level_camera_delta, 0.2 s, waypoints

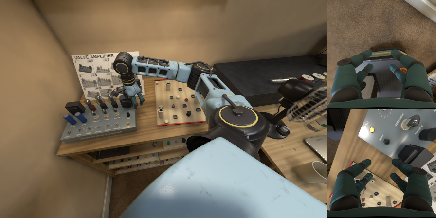R -156 431 409, -2 100 3, -71 -3 70, 43, tips 18 -29 131, 19 30 131, -19 29 131, -19 -29 131. L -214 981 -309, 7 99 -7, -60 10 79, 40, tips 19 28 131, 19 -28 131, -19 -28 131, -19 27 131. Base. Head -47 50. Camera 1399, 0 77 64, 100 0 0

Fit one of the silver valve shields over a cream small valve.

R580507512499436497499i500500500m500500500r500500500 L499500500500500500499t500500500i500500500m500499500r500501500 B500500500
